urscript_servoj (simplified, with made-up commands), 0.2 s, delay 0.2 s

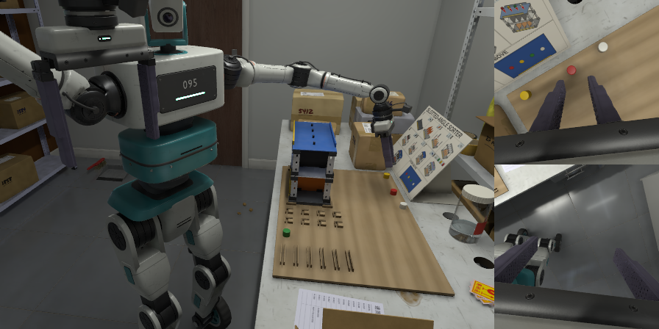R joints -11 130 35 97 -48 101 -152, 371 -347 488, 0 0 -100, 0 -100 0, 128. L joints 65 73 -71 60 89 -65 -4, 512 635 148, 30 4 -95, 18 -98 1, 39. Torso joints 400. Base. Camera 833 -583 684, -58 69 -44, 77 64 1
right: servoj([-0.1922, 2.2701, 0.6104, 1.6924, -0.8322, 1.7664, -2.6537])
right: rq_move(0)
left: servoj([1.1397, 1.2799, -1.2409, 1.0513, 1.5458, -1.1280, -0.0762])
left: rq_move(178)
set_torso([0.400])
set_base([0.000, 0.000, 0.0000])

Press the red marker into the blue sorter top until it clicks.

left: servoj([1.0599, 1.0904, -1.2378, 0.7674, 1.5271, -0.9693, -0.0733])
